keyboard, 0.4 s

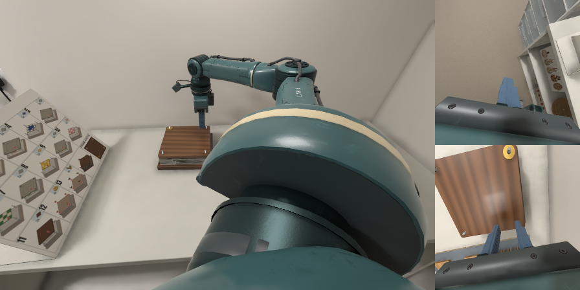R -59 407 621, -2 100 1, -7 -1 100, 32. L -469 316 -138, -33 93 17, 44 -1 90, 0. Base. Head -64 40. Camera 518, 0 64 77, 100 0 0

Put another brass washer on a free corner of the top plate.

R> d85 s15
